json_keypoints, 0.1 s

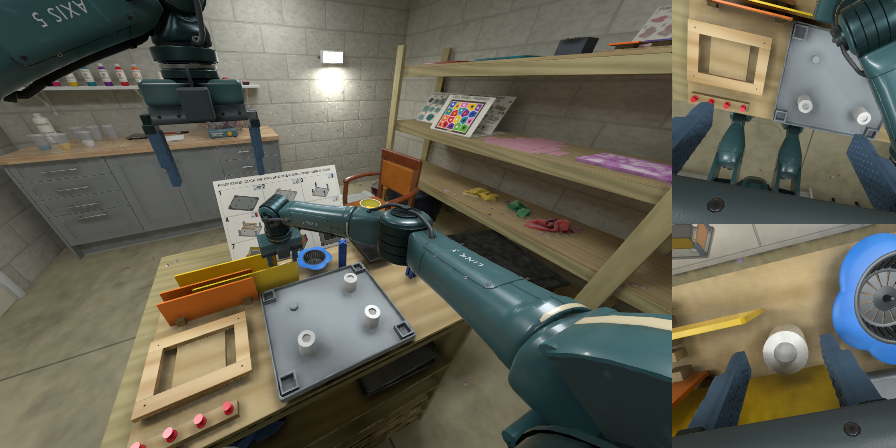R 636 -85 73, 21 0 -98, 2 -100 1, 58. L 494 0 416, 0 0 -100, 0 -100 0, 110. Base. Head -23 33. Camera 111 -35 536, 77 -33 -54, -39 -92 0
{"right": {"points": [611.4, -84.5, 190.0, 635.9, -46.2, 72.4, 637.1, -123.8, 73.0]}, "left": {"points": [493.8, 0.4, 535.7, 493.8, -64.6, 415.7, 493.8, 65.4, 415.7]}, "base": [0.0, 0.0, 0.000], "head": [-0.400, 0.573]}

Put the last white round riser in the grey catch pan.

{"right": {"points": [611.2, -84.5, 174.0, 635.9, -46.2, 56.4, 637.1, -123.8, 57.0]}, "base": [-0.1, -0.1, 0.000]}
